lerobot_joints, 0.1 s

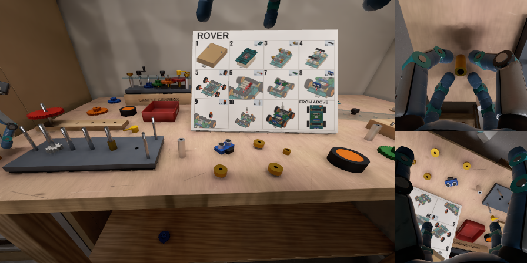R joints 93 17 -48 96 93 -115 8, 354 17 247, 0 0 -100, 0 100 0, 126, tips 0 -73 123, 72 0 123, 0 72 123, -72 0 123. L joints 20 120 -56 125 -81 45 -5, 246 527 30, 0 0 -100, 92 -39 0, 29, tips 0 22 123, 22 0 123, 0 -21 123, -21 0 123. Torso joints 406. Base. Head 19 29. Camera 163 30 204, 83 29 -48, 33 -94 0
{"right_j1.pos": 92.7, "right_j2.pos": 16.9, "right_j3.pos": -47.5, "right_j4.pos": 96.0, "right_j5.pos": 93.3, "right_j6.pos": -115.1, "right_j7.pos": 7.9, "right_grip.pos": 100, "right_thumb_x.pos": 0.0, "right_thumb_y.pos": -72.5, "right_thumb_z.pos": 123.2, "right_index_x.pos": 72.4, "right_index_y.pos": 0.0, "right_index_z.pos": 123.3, "right_middle_x.pos": 0.0, "right_middle_y.pos": 72.4, "right_middle_z.pos": 123.3, "right_ring_x.pos": -72.4, "right_ring_y.pos": 0.0, "right_ring_z.pos": 123.3, "left_j1.pos": 20.1, "left_j2.pos": 120.4, "left_j3.pos": -55.9, "left_j4.pos": 125.3, "left_j5.pos": -81.4, "left_j6.pos": 45.3, "left_j7.pos": -5.1, "left_grip.pos": 23, "left_thumb_x.pos": 0.0, "left_thumb_y.pos": 21.5, "left_thumb_z.pos": 123.1, "left_index_x.pos": 21.7, "left_index_y.pos": 0.0, "left_index_z.pos": 123.2, "left_middle_x.pos": 0.0, "left_middle_y.pos": -21.4, "left_middle_z.pos": 123.2, "left_ring_x.pos": -21.3, "left_ring_y.pos": 0.0, "left_ring_z.pos": 123.0, "t1.pos": 406.0, "forward.pos": 0.0, "left.pos": 0.0, "turn_left.pos": 0.0, "pan.pos": 19.5, "tilt.pos": 28.9}

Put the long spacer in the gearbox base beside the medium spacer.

{"right_j1.pos": 92.7, "right_j2.pos": 16.9, "right_j3.pos": -47.5, "right_j4.pos": 96.0, "right_j5.pos": 93.3, "right_j6.pos": -115.1, "right_j7.pos": 7.9, "right_grip.pos": 100, "right_thumb_x.pos": 0.0, "right_thumb_y.pos": -72.5, "right_thumb_z.pos": 123.2, "right_index_x.pos": 72.3, "right_index_y.pos": 0.0, "right_index_z.pos": 123.3, "right_middle_x.pos": 0.0, "right_middle_y.pos": 72.3, "right_middle_z.pos": 123.3, "right_ring_x.pos": -72.3, "right_ring_y.pos": 0.0, "right_ring_z.pos": 123.3, "left_j1.pos": 20.1, "left_j2.pos": 120.4, "left_j3.pos": -55.9, "left_j4.pos": 125.4, "left_j5.pos": -81.5, "left_j6.pos": 45.2, "left_j7.pos": -5.1, "left_grip.pos": 22, "left_thumb_x.pos": 0.0, "left_thumb_y.pos": 19.1, "left_thumb_z.pos": 123.1, "left_index_x.pos": 19.2, "left_index_y.pos": 0.0, "left_index_z.pos": 123.2, "left_middle_x.pos": 0.0, "left_middle_y.pos": -18.9, "left_middle_z.pos": 123.2, "left_ring_x.pos": -18.9, "left_ring_y.pos": 0.0, "left_ring_z.pos": 123.0, "t1.pos": 406.0, "forward.pos": 0.0, "left.pos": 0.0, "turn_left.pos": 0.0, "pan.pos": 19.5, "tilt.pos": 28.9}
